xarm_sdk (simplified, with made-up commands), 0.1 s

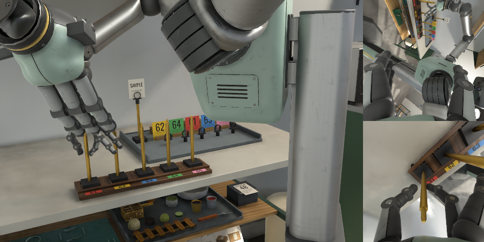R 553 -119 137, 0 0 -100, -100 -9 0, 18, tips 0 -22 145, 23 102 129, 0 13 147, -23 102 130. L 206 367 450, 11 -88 -47, 24 -44 87, 126, tips 0 76 145, 23 -74 147, 0 -74 147, -23 -74 147. Base. Camera -89 827 527, 32 -91 -27, -95 -32 -3
right.set_servo_cartesian([553.3, -118.9, 137.4, -180.0, 0.0, -85.1])
right.set_gripper_position(118)
right.move_thumb(0.0, -21.9, 145.4)
right.move_index(23.0, 102.5, 129.0)
right.move_middle(0.0, 13.4, 147.4)
right.move_ring(-23.0, 102.2, 129.6)
left.set_servo_cartesian([205.8, 367.3, 449.9, 118.5, 9.3, 12.1])
left.set_gripper_position(850)
left.move_thumb(0.0, 75.7, 144.9)
left.move_index(23.0, -74.0, 146.6)
left.move_middle(0.0, -74.0, 146.6)
left.move_ring(-23.0, -74.0, 146.6)
base.move(0.0, 0.0, 0.0)

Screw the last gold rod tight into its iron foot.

right.set_servo_cartesian([553.9, -119.0, 137.2, -179.9, 0.0, -85.1])
right.set_gripper_position(82)
right.move_thumb(0.0, -15.9, 144.4)
right.move_index(23.0, 103.1, 128.8)
right.move_middle(0.0, 13.2, 147.0)
right.move_ring(-23.0, 102.8, 129.3)
left.set_servo_cartesian([206.1, 367.4, 449.9, 118.6, 9.3, 12.1])
left.move_index(23.0, -74.1, 146.5)
left.move_middle(0.0, -74.1, 146.5)
left.move_ring(-23.0, -74.1, 146.5)
base.move(0.0, -0.1, 0.0)
